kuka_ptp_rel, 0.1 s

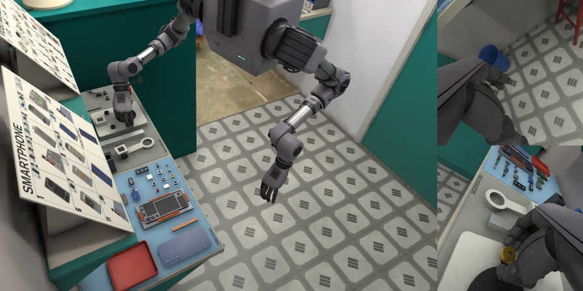R joints -20 42 117 64 -64 -48, 337 -339 895, 0 -2 -100, 51 86 -1, 30, tips 15 24 124, 23 70 125, 5 69 126, -11 40 66, -27 38 59. L joints -57 7 126 0 -51 0, 82 304 825, -33 10 -94, -94 8 34, 96, tips 15 12 123, 26 -105 124, 5 -106 125, -16 -106 122, -40 -102 103. Torso joints 569. Base. Camera 794 648 1857, -50 -47 -73, -72 69 5

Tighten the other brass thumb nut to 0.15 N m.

R: PTP_REL {A1 4.66, A2 -2.18, A3 -3.25, A4 1.97, A5 -9.77, A6 -10.41}
R: GRIP(30.2)
R: SET_index({index_x 0.3, index_y -0.9, index_z -0.1})
L: PTP_REL {A1 0.05, A2 -0.05, A3 0.00, A4 0.00, A5 -0.03, A6 -0.05}
